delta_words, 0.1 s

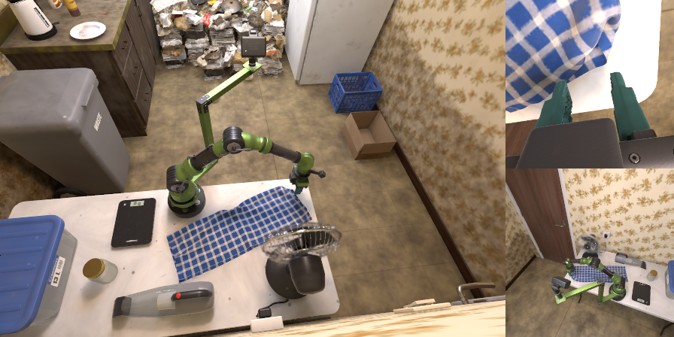R 235 1009 555, 0 100 0, -12 0 99, 42. Camera 1819, 2 84 55, 100 -3 0

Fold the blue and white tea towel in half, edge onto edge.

R left 2 down 1 near 1 ccw 14
